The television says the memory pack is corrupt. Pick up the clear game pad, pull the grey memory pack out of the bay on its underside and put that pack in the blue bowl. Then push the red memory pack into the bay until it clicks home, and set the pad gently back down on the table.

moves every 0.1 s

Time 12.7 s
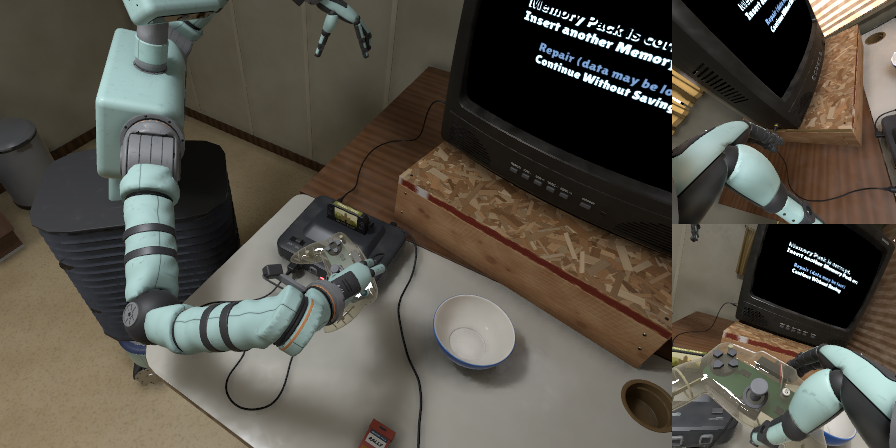C547 R507653367507582557587467536064t512502605i517578606m503579605e423660350 L502609474495600492401494490080t513510603i518411604m503411605e447580541

R491463534504505507500 L492498480497503501500
R490470537504506507500 L491499479497503501500
R488476543505507509500 L492499479497503501500
R487482547505508510500 L492499479497504501500
R487485547505508510500 L491499479497504501500
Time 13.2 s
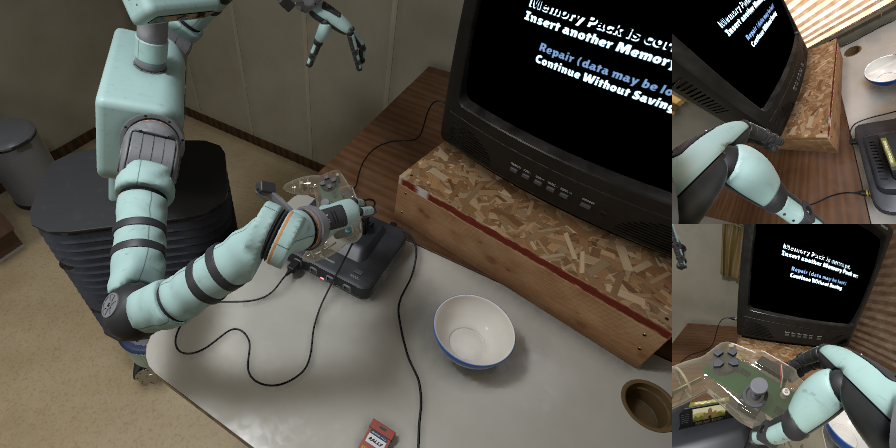C547 R501639389502578562595480522064t513502605i517579606m503579605e419651347 L498609462492599488400491496080t513510603i518411604m503411605e448581533

R487486546505508510500 L491499479497503501500
R487485548505508510500 L492499479497503501500
R487485549505508510500 L492499479497503501500
R487486548505508510500 L492499481497503501500
R488486546504507510500 L493499484
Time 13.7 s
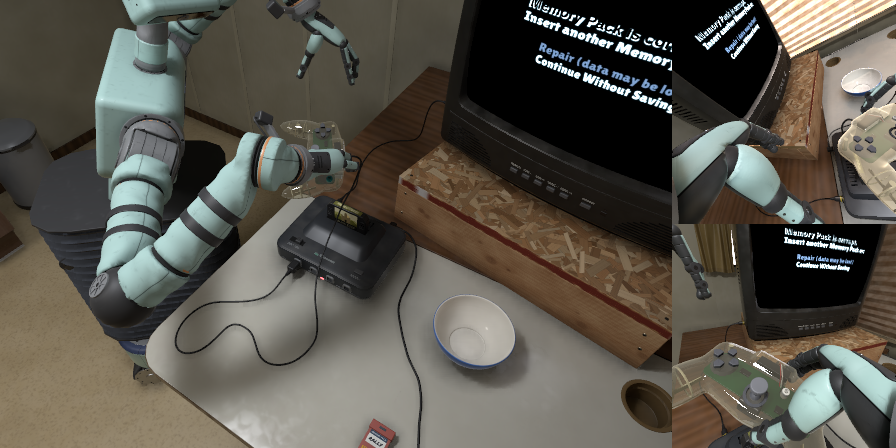C547 R495632415497573569600498506064t513502605i517579606m503579605e420638346 L494609449488598483401488503080t513510603i518411604m503411605e448582525

R488486544504507509500 L495499489498502500500
R489488540504507508500 L496498493
R492491529503505506500
R494493517502503503500
R497495507502501501500
